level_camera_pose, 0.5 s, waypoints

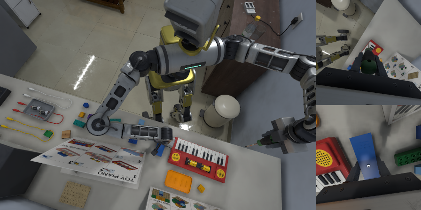R 76 911 162, 0 100 0, -93 0 37, 45. L 457 585 116, 0 100 1, 9 1 -100, 32. Base. Camera 937, 5 92 40, 100 -6 0
R519728290500600500407500537045 L614646279500600501509501400032 B500500500

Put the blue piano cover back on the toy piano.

R519717291500600500407500537035 L614646279500600501509501400023
